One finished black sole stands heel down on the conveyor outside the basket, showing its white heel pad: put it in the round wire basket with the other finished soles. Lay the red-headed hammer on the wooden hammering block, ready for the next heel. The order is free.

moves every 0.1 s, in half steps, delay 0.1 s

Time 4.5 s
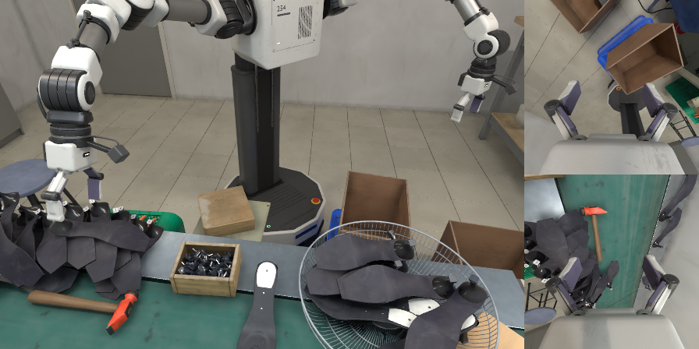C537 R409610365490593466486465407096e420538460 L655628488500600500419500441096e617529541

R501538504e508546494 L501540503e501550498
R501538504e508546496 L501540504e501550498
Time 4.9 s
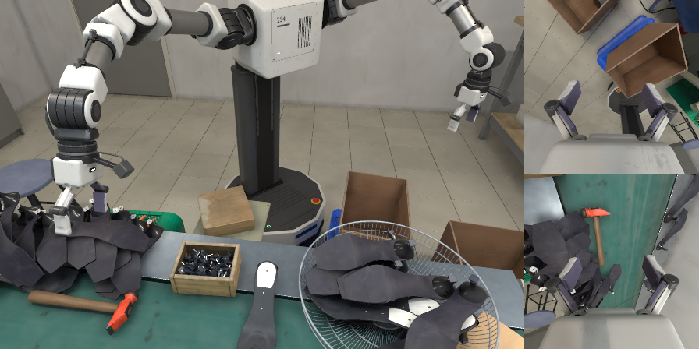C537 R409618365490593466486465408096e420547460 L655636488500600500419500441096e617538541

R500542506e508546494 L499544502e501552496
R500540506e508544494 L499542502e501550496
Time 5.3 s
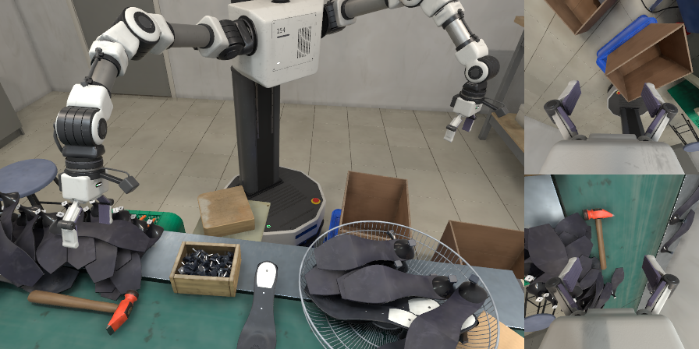C537 R409627365490593466486465407096e420555460 L655645488500600500419500441096e617546541

R501536504e508544496 L501538503e501548498
R500538506e508544496 L499540502e501550496
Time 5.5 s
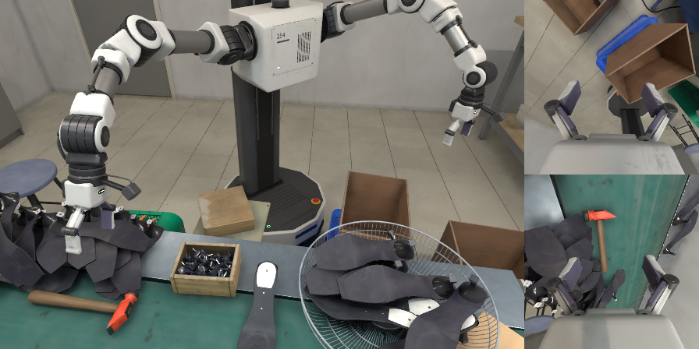C537 R409631365490593466486465408096e420560460 L655649488500600500419500441096e617550541

R500538506e506544496 L499540502e499548497
R501538504e508544496 L499540504e501548498
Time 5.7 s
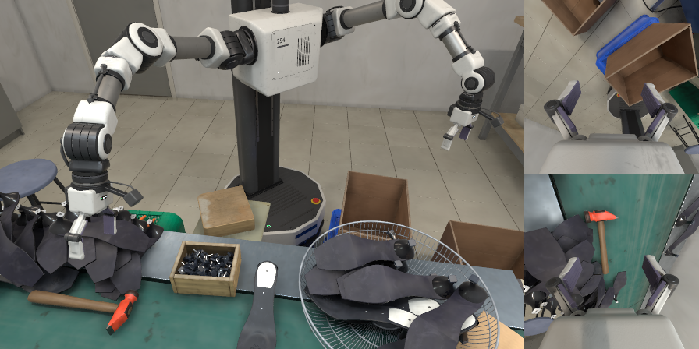C537 R409636365490593466486465407096e420564460 L655654488500600500419500441096e617555541

R502538505e508544494 L501540504e501548498
R502536505e508544496 L501540503e501548498
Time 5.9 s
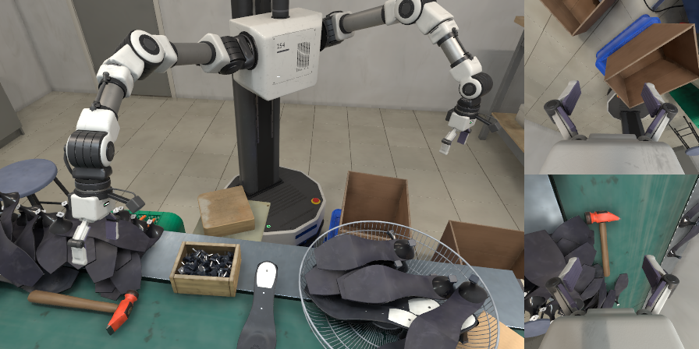C537 R409640365490593466486465407096e420568460 L655658488500600500419500441096e617559541

R501538504e506544496 L499540502e501550498
R501538504e506546496 L499540502e499550496
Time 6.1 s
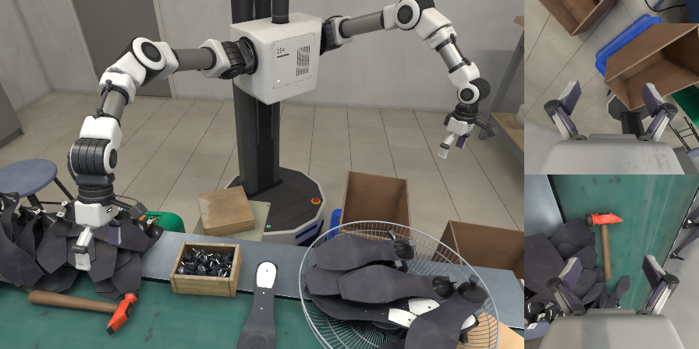C537 R409643365490593466486465407096e420570460 L655661488500600500419500441096e617561541

R500542506e506548496 L499542502e501552498
R501540504e506546496 L501542503e501552498
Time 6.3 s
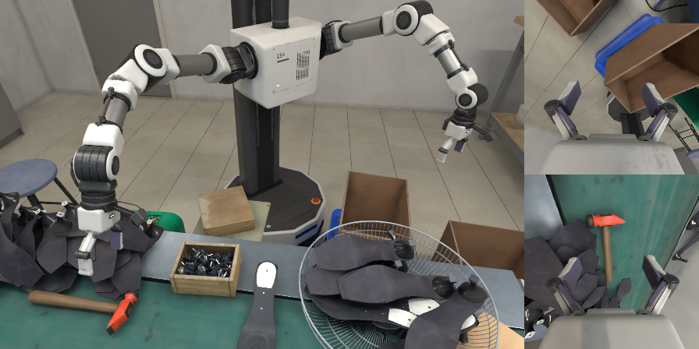C537 R409648365490593466486465408096e420577460 L655666488500600500419500441096e617568541

R501536504e508544496 L501538503e501548498
R501526504e507540498 L499528504e498540499
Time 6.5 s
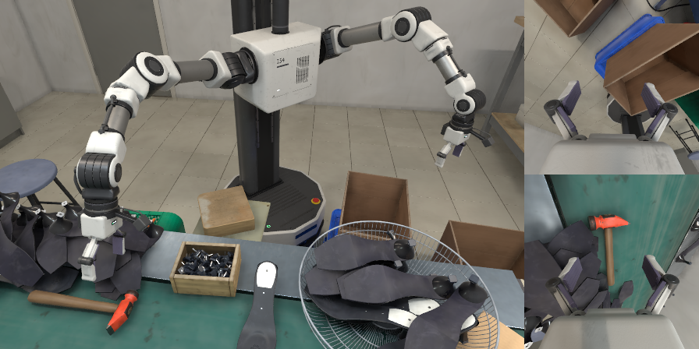C537 R409653365490593466486465408096e420581460 L655671488500600500419500441096e617572541

R500516506e505528498 L499518504e498530499
L499508504
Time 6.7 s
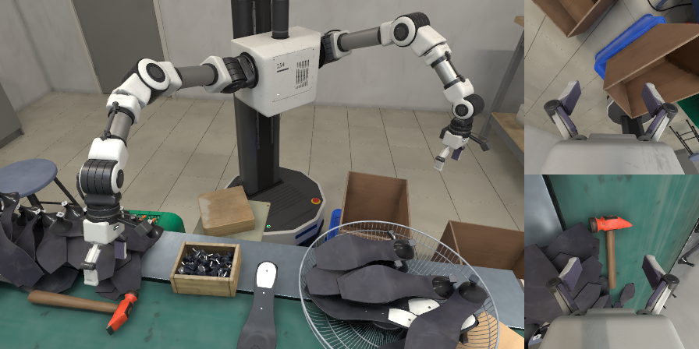C537 R409656365490593466486465407096e420584460 L655673488500600500419500441096e617574541

hold
hold
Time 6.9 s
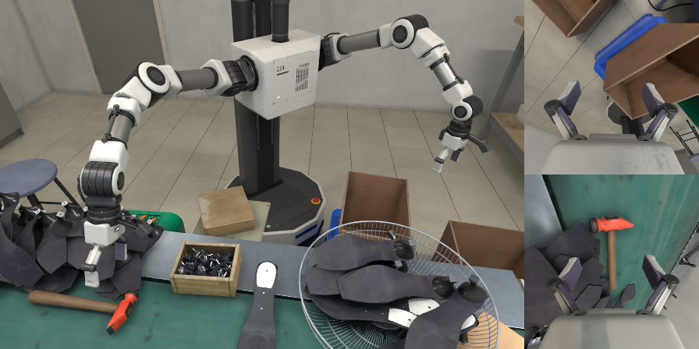C537 R409656365490593466486465408096e420584460 L655674488500600500419500441096e617575541

hold
hold
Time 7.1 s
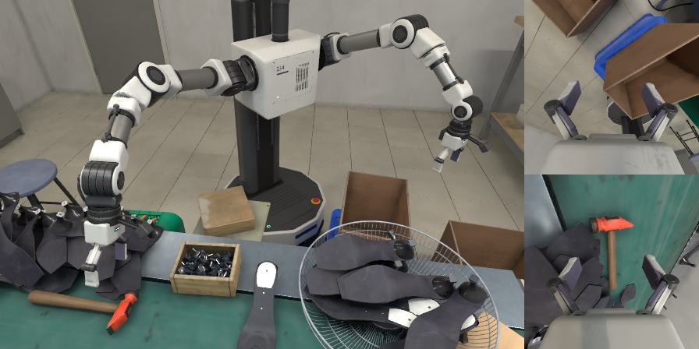C537 R409656365490593466486465408096e420584460 L655674488500600500419500441096e617575541

hold
R500506500499500502460
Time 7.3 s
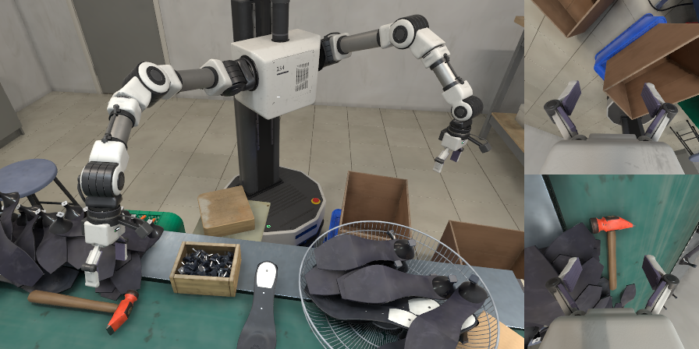C537 R409656365490593466486465407096e420584460 L655674488500600500419500441096e617575541

R498520495499500502460
R493538489498502499460
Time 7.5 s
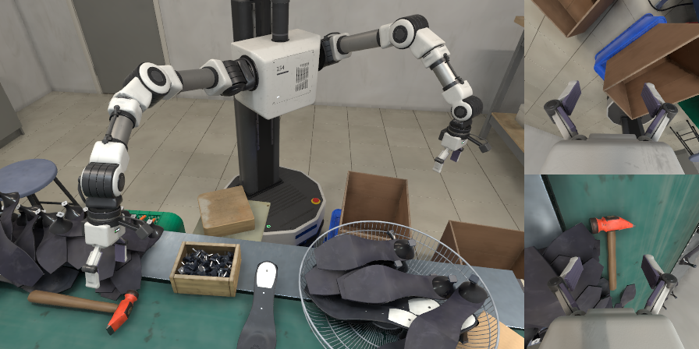C537 R409657364489593466487464408086e420585460 L655674488500600500419500441096e617575541

R491552484498502499460
R493556483
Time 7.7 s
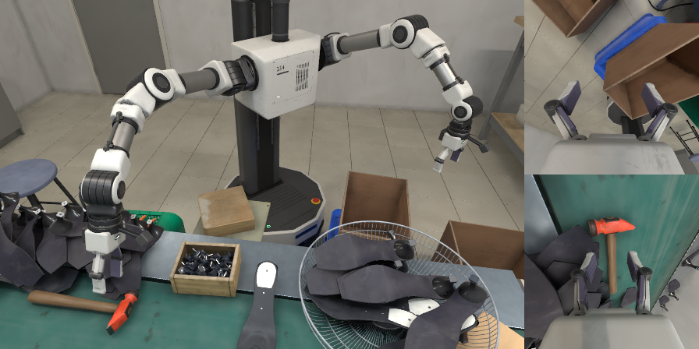C537 R408663362489593466485464408041e425590456 L655674488500600500419500441096e617575541

R501552484
R507542486
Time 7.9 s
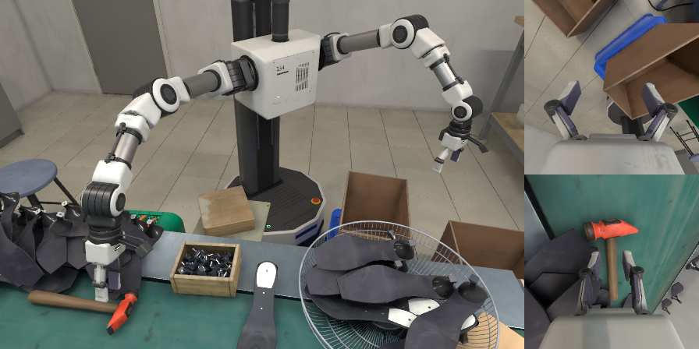C537 R408669360489593466486464408036e429595453 L655674488500600500419500441096e617575541

R510532489
R509524493
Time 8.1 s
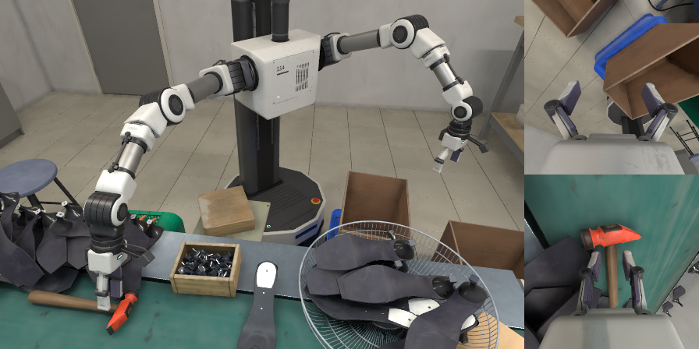C537 R409673358489593466486464408036e432599451 L655674488500600500419500441096e617575541

R506518496
hold
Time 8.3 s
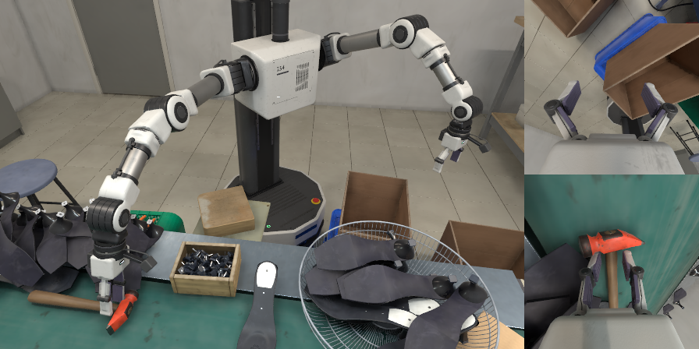C537 R409675358489593466485464408036e433601451 L655674488500600500419500441096e617575541

hold
R503498503
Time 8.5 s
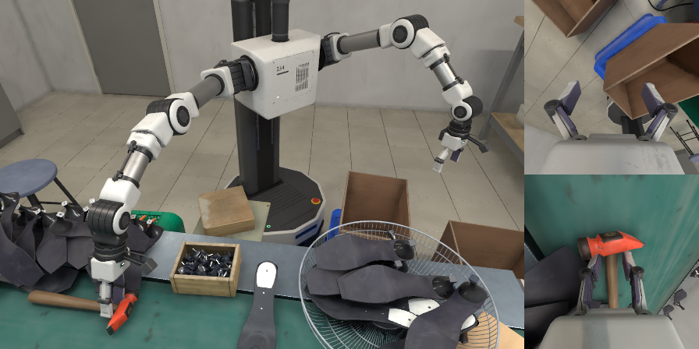C537 R409676357489593465486464408036e434603450 L655674488500600500419500441096e617575541

R503498503498500499464
hold
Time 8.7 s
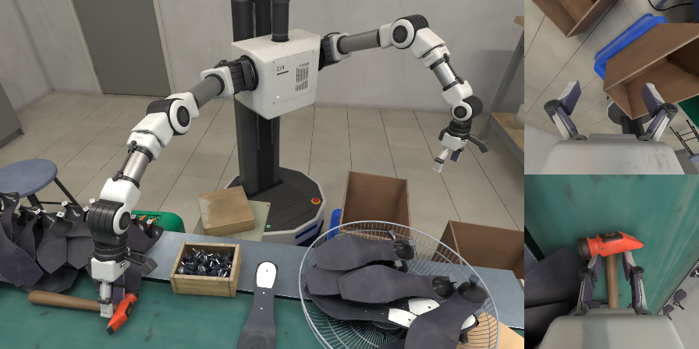C537 R409676357489593465486464408031e434603450 L655674488500600500419500441096e617575541

hold
hold
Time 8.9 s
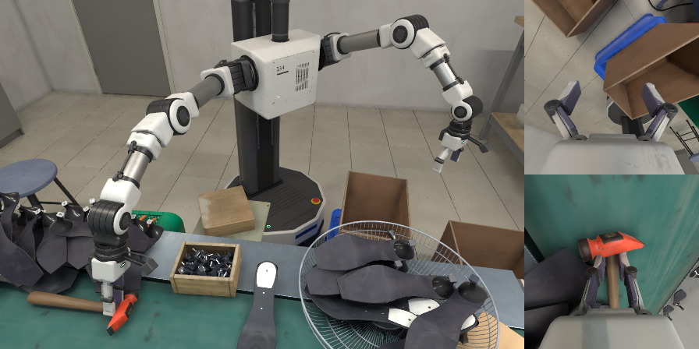C537 R410676357489593465486463408020e434603450 L655674488500600500419500441096e617575541

R501494504
R500486506
R500474506
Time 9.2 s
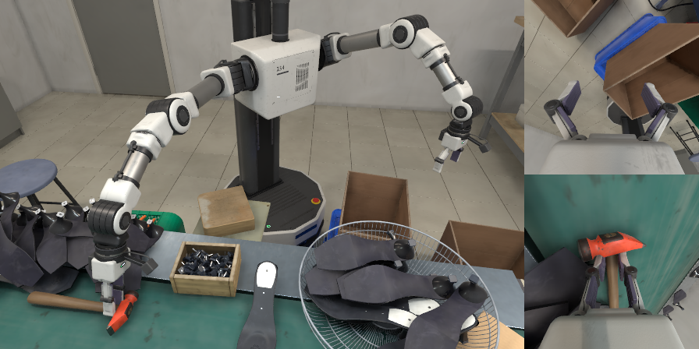C537 R410676357489593465486463408020e433602450 L655674488500600500419500441096e617575541

R501452509
R503430510
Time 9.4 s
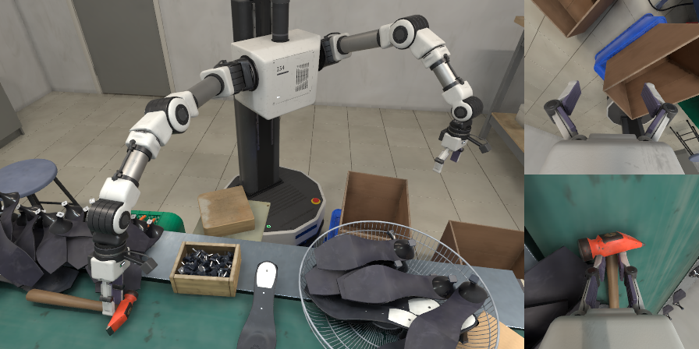C537 R409674357489593465486464408020e432600451 L655674488500600501419500441096e617575541

R502406511
R500398511
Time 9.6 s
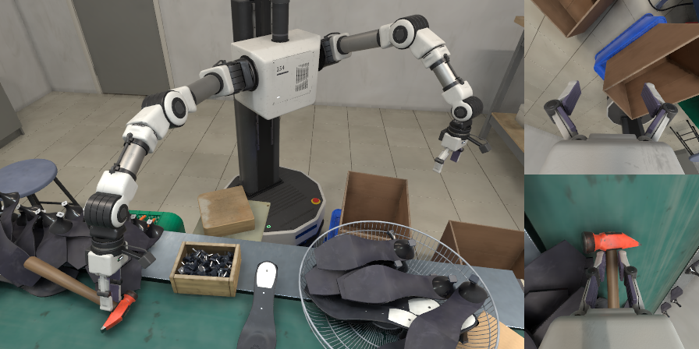C537 R410667357489593465486464408020e431594453 L655674488500600500419500441096e617575541

R500402511
R501418509
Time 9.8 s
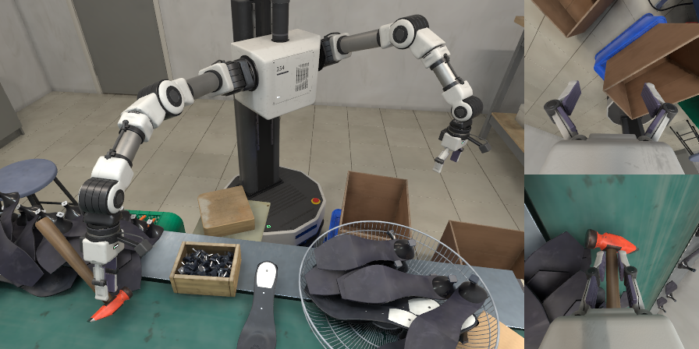C537 R409657358489593465486464408020e429589454 L655674488500600500419500441096e617575541

R502438507
R502460505
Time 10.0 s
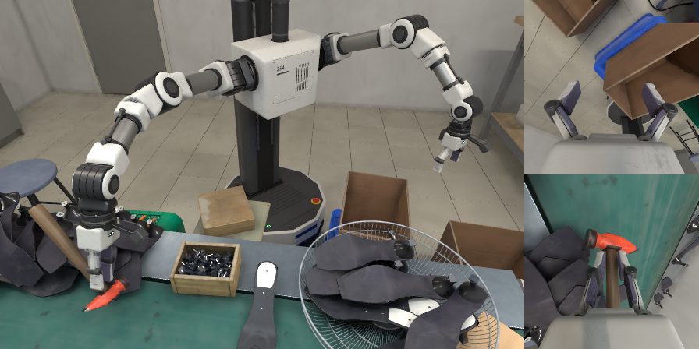C537 R409649358489593465486464408020e429586455 L655674488500600500419500441096e617575541

R504478506
hold
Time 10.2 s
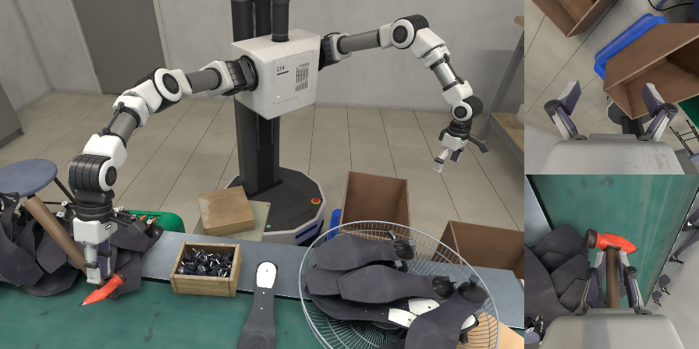C537 R410647358489593465486464408020e429586455 L655674488500600500419500441096e617575541

R502492505
hold
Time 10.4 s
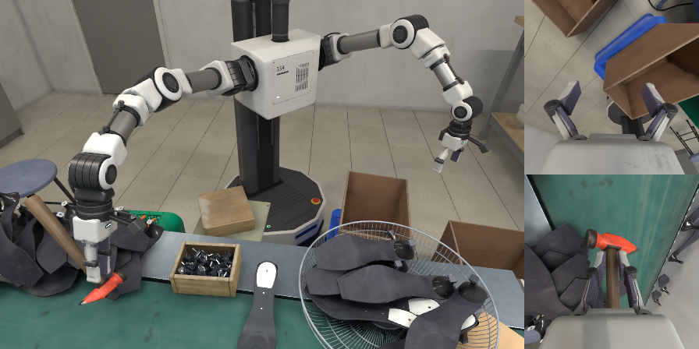C537 R410646358489593465486464408020e429586455 L655674488500600500419500441096e617575541

hold
R505484510
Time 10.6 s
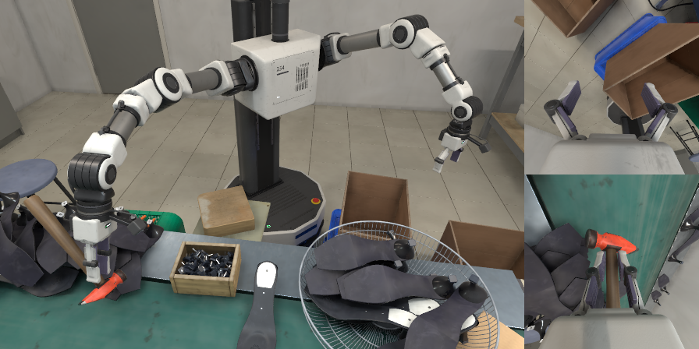C537 R410646358489593465486464408020e429586455 L655674488500600500419500441096e617575541

R511470518
R520450534
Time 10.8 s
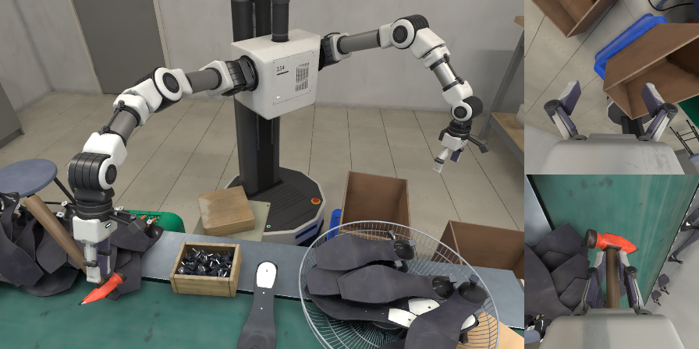C537 R410645359489593465486464408020e428583457 L655674488500600500419500441096e617575541

R531438551500502500500
R545436564500506500500
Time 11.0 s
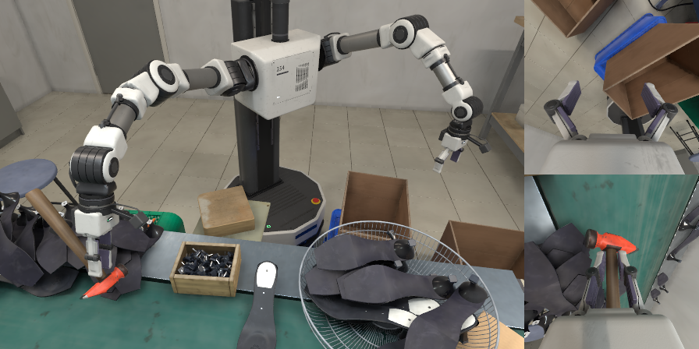C537 R412640362489593465486463408020e423577462 L655674488500600500419500441096e617575541

R559442573500508500500
R572464578501510498500
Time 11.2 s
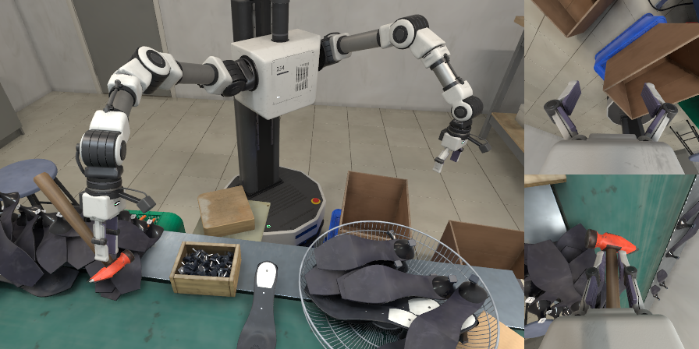C537 R417634368487593464483463409020e417572468 L655674488500600500419500441096e617575541

R580486581501512498500
R586498583503514499500
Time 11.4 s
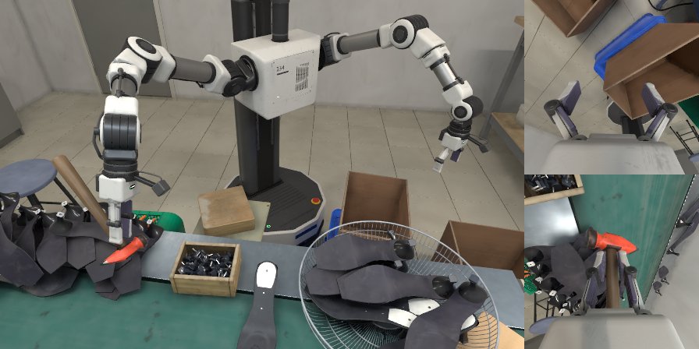C537 R425631375486592465480462410020e412570472 L655674488500600500419500441096e617575541

R585498585503514499500
R584494586503514499500
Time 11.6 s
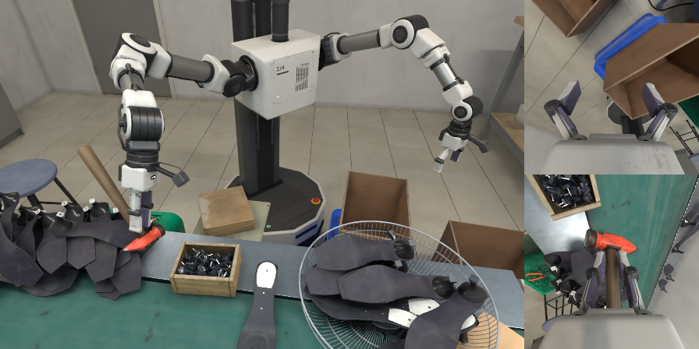C537 R433632383484592465475462411020e411568475 L655674488500600500419500441096e617575541

R586494587503514499500
R584496582503514499500
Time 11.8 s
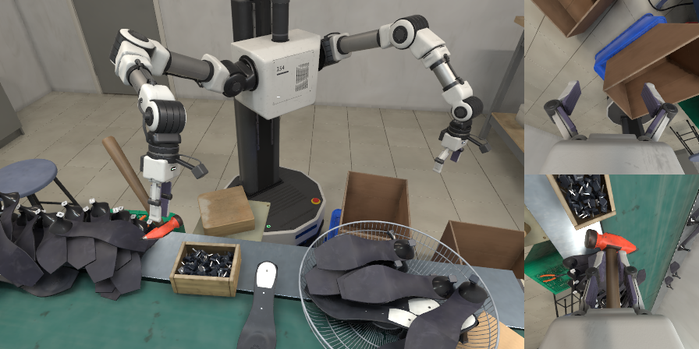C537 R442631391482592466471462412020e411565477 L655674488500600500419500441096e617575541

R584498582503514499500
R584500582501514498500
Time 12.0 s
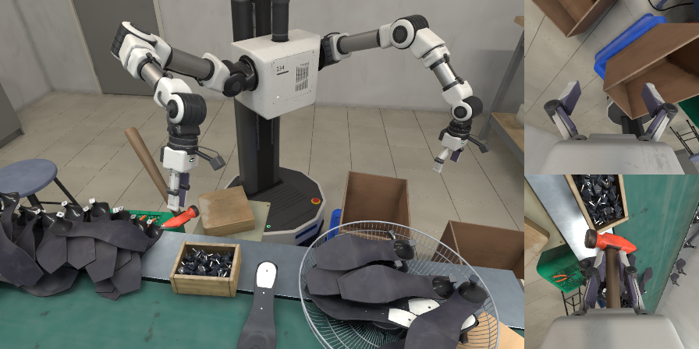C537 R448631397481592467468462413020e412562477 L655674488500600500419500441096e617575541

R584502582501514498500
R584502582503514499500
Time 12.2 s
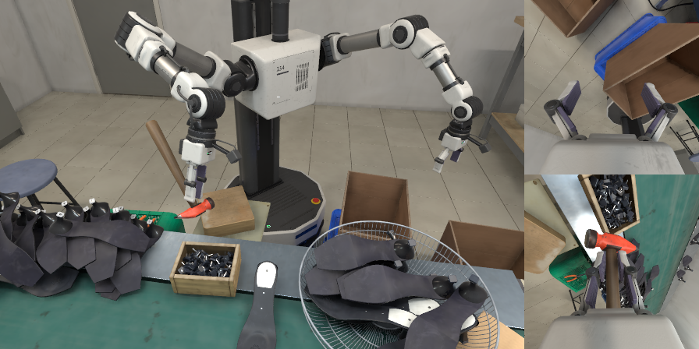C537 R459632407479592468462462415020e420553479 L655674488500600500419500441096e617575541

R583502584503514499500
R575508588503514499500
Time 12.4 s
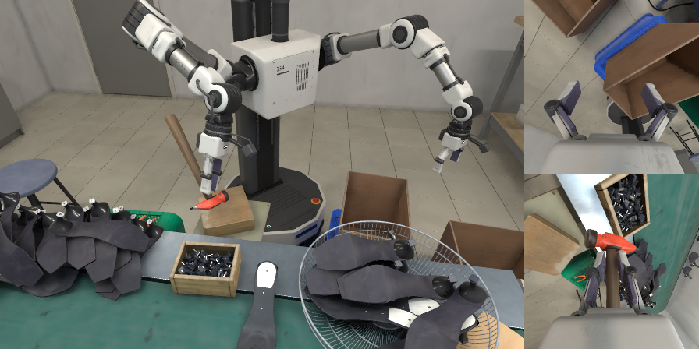C537 R467632415478593469458462417020e429545481 L655674488500600500419500441096e617575541

R561522591501514498500
R541546588503514499500 L499498502
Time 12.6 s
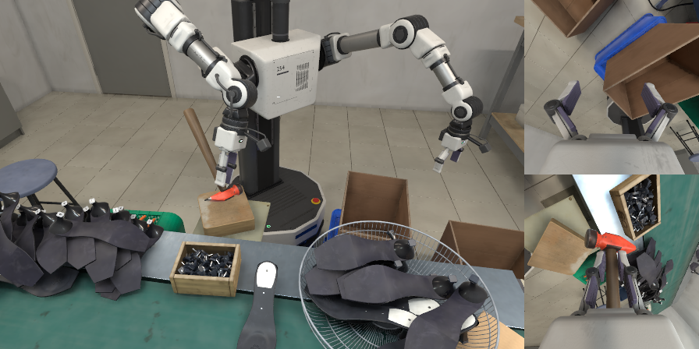C537 R475633423476592470454462419020e437540483 L655674488500600500419500441096e617575541

R522568582503514499500
R497582569503512499500
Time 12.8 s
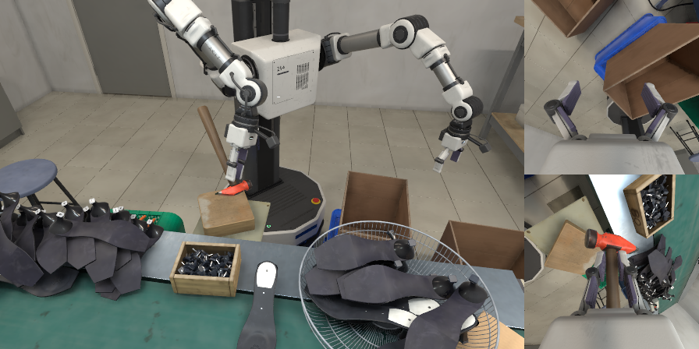C537 R478637430475592471451462421020e441538484 L655674488500600500419500441096e617575541

R476588562503510499500
R464592555503510499500
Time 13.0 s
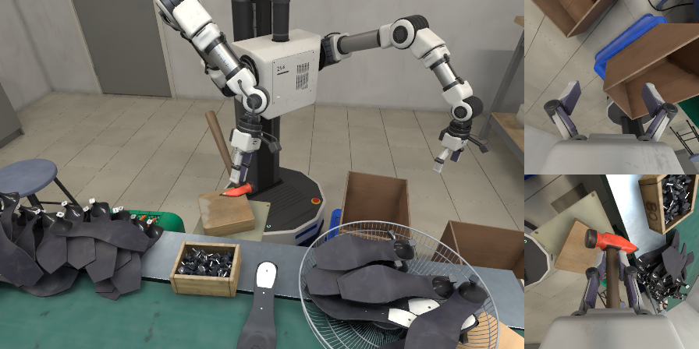C537 R478648438474593472447463424020e442542479 L655674488500600500419500441096e617575541

R461596550502508501500
R462594548502506501500
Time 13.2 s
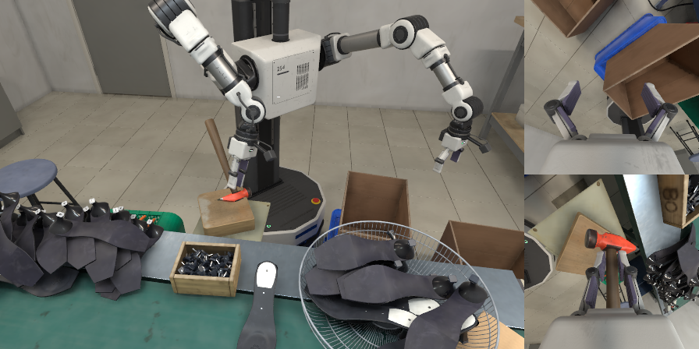C537 R474658443474593474444463425020e438549472 L655674488500600500419500441096e617575541

R463588544500506500500
R471576534500506500500
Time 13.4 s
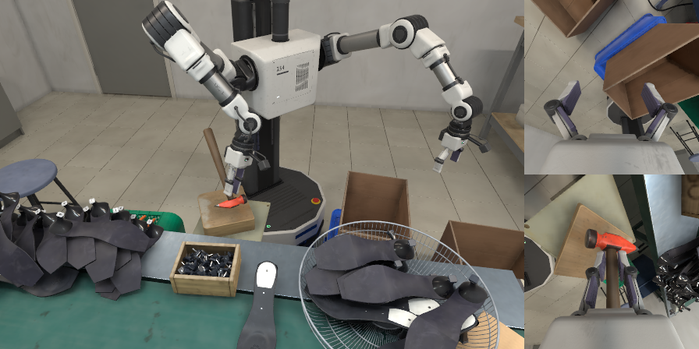C537 R470668447474593474443464426020e434558467 L655674488500600500419500441096e617575541

R482562521
R494544511
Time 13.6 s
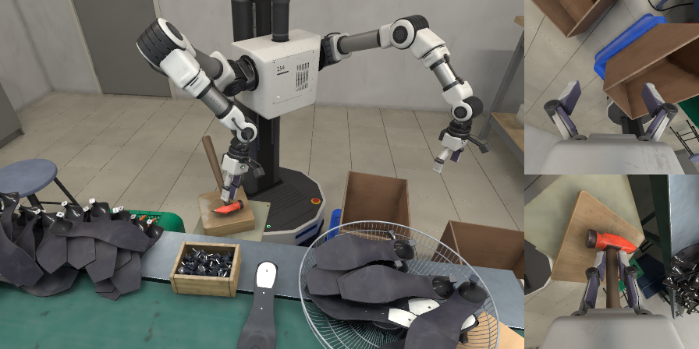C537 R467675450473593474441463428020e435563463 L654674488500600500419500441096e617575541

R498534506
R501520504
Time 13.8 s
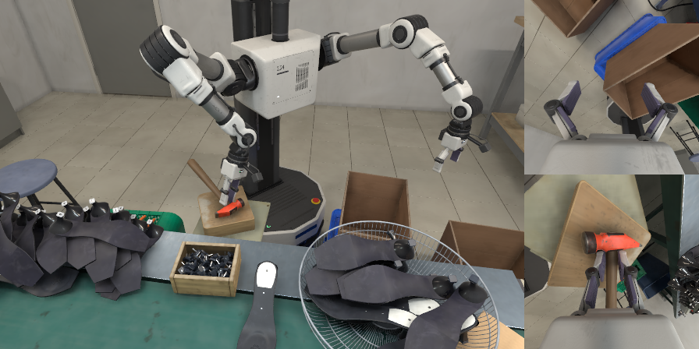C537 R467679451472592474441462428021e438565461 L655674488500600500419500441096e617575541

hold
hold
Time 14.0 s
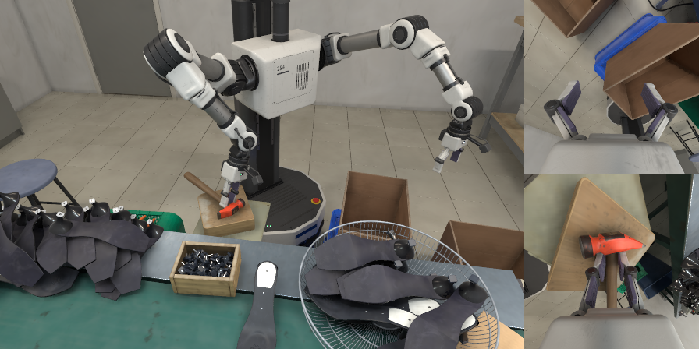C537 R467681451472592474441462428021e438565461 L655674488500600500419500441096e617575541

hold
hold
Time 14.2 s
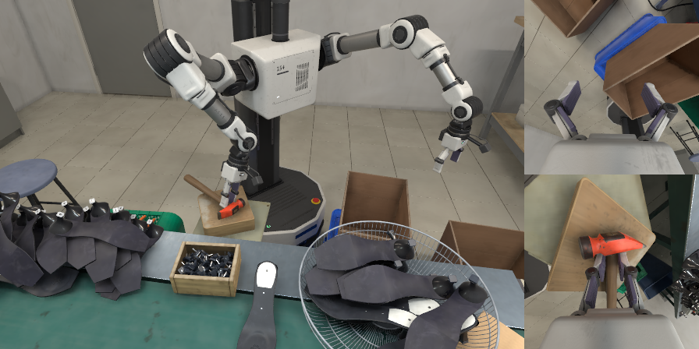C537 R467681451472593474441462428021e438565461 L655674488500600500419500441096e617575541

R501496503500500500500
hold
hold
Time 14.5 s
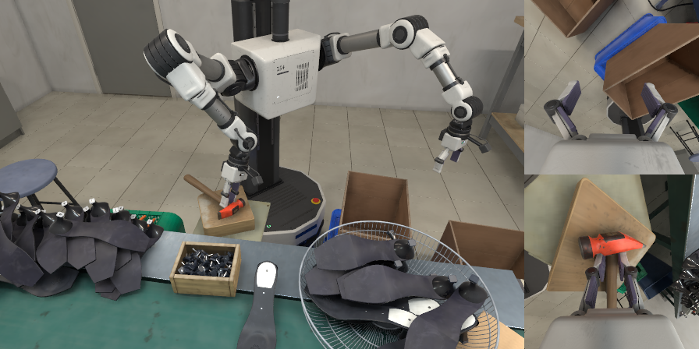C537 R467681451472592474441462429021e439565461 L655674488500600500419500441096e617575541

hold
R499496502500500500500
hold
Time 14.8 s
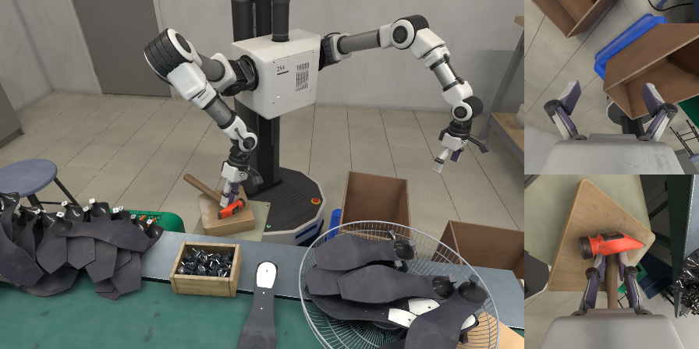C537 R467681451472592474441462429021e439565461 L655674488500600500419500441096e617575541

hold
hold
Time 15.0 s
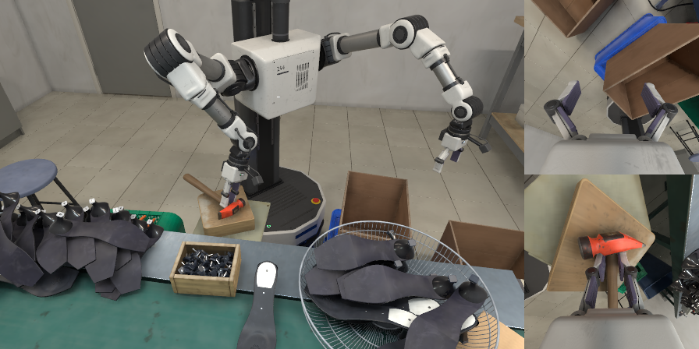C537 R467681451472592474441462429020e439565461 L655674488500600500419500441096e617575541

R501496503
hold
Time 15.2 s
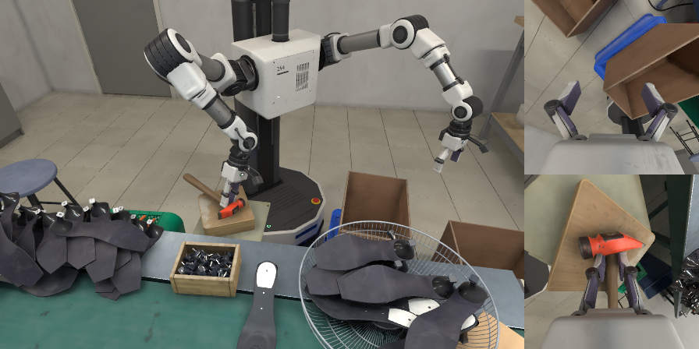C537 R467681451472592474441462429020e439565461 L655674488500600500419500441096e617575541

R499496502
hold
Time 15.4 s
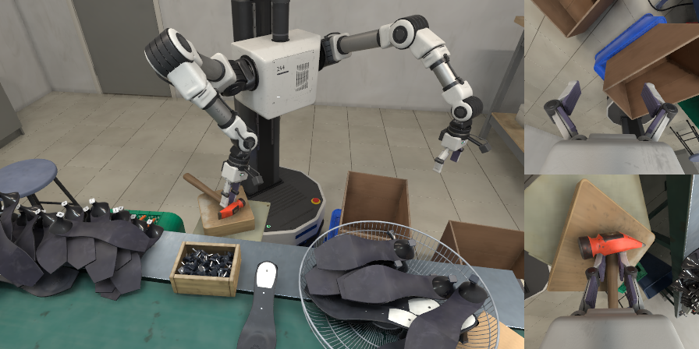C537 R467681451472592474441462429020e439565461 L655674488500600500419500441096e617575541

hold
hold
